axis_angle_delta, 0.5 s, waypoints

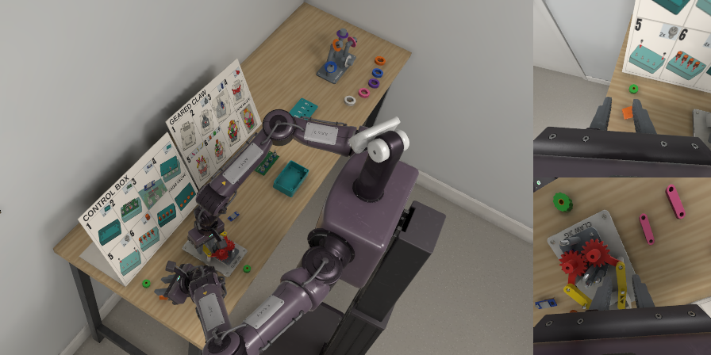R 451 91 61, 0 1 -100, 38 92 0, 32. L 475 301 119, 66 7 -74, 10 -99 0, 32. Base. Camera 35 915 1674, 18 -58 -79, -88 -45 13

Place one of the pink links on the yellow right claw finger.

right position: 0.0 -0.1 7.0
left position: 0.0 0.0 7.0
base: 0.0 0.0 0.0
